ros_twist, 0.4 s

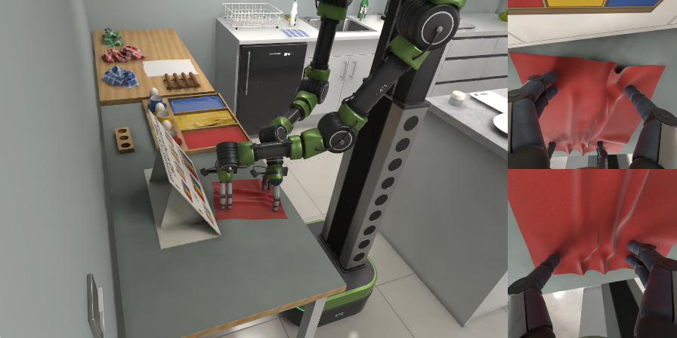R 384 81 816, 0 -1 -100, -15 -99 1, 98, tips 0 -57 146, 12 58 147, -12 58 147. L 545 22 816, 0 1 -100, -21 -98 -1, 99, tips 0 58 145, 12 -58 146, -12 -59 146. Base. Camera 867 968 1685, -33 -73 -60, -93 36 8

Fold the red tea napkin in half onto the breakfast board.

right_twist: {linear: {x: 0.002, y: 0.002, z: -0.001}, angular: {x: -0.01, y: 0.00, z: -0.02}}
right_gripper: {position: 0.117}
right_thumb: {thumb_x: 0.000, thumb_y: -0.015, thumb_z: -0.001}
right_index: {index_x: 0.000, index_y: 0.013, index_z: -0.001}
right_middle: {middle_x: 0.000, middle_y: 0.011, middle_z: -0.001}
left_twist: {linear: {x: -0.001, y: -0.002, z: -0.001}, angular: {x: 0.00, y: 0.00, z: -0.03}}
left_gripper: {position: 0.116}
left_thumb: {thumb_x: 0.000, thumb_y: 0.014, thumb_z: 0.000}
left_index: {index_x: 0.000, index_y: -0.010, index_z: 0.001}
left_middle: {middle_x: 0.000, middle_y: -0.005, middle_z: 0.001}
cmd_vel: {linear: {x: 0.000, y: 0.000}, angular: {z: 0.000}}
